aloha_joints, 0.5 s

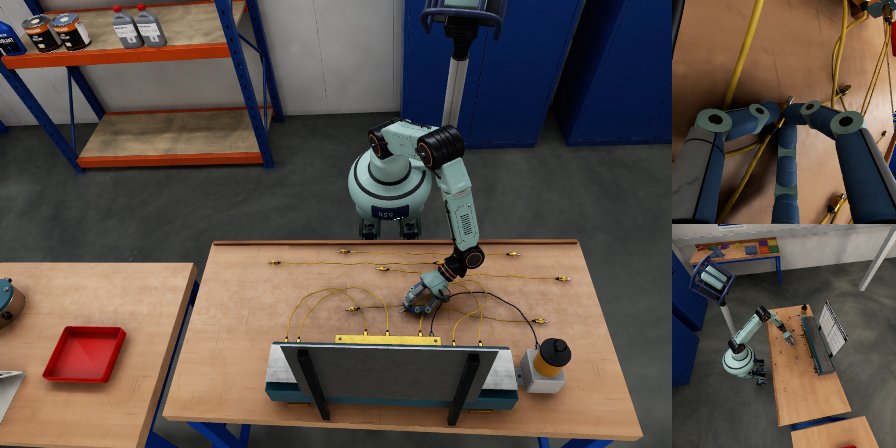R joints -28 44 106 100 -62 33, 511 50 16, 43 -72 -54, -61 -67 42, 7, tips 0 -12 145, 7 4 144, -9 9 145. Torso joints 280. Base. Camera 1204 -18 1310, -62 -11 -78, -6 99 -10
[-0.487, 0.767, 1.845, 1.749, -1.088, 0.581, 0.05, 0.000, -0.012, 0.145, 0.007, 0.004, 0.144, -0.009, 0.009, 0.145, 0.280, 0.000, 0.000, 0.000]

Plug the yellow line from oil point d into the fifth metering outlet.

[-0.484, 0.727, 1.879, 1.780, -1.100, 0.577, 0.03, 0.000, -0.011, 0.145, 0.008, 0.005, 0.145, -0.008, 0.005, 0.145, 0.280, 0.000, 0.000, 0.000]
